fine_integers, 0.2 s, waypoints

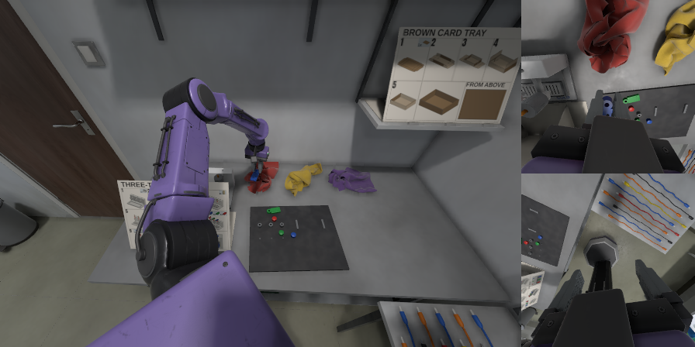R 392 -161 492, 0 0 -100, 0 -100 0, 94. L 461 573 183, 0 0 -100, 60 -80 1, 20. Base. Head 53 45. Camera 99 66 783, 42 56 -71, 80 -60 0
39234,-16106,49241,-31400,-25,-6,9400,46077,57304,18300,29786,9843,47,1984,0,0,0,9278,7907

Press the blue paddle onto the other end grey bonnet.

39212,-16164,49238,-31403,-19,-21,9400,40383,62430,19078,29214,11607,-18,1181,10,-13,-1,9274,7908
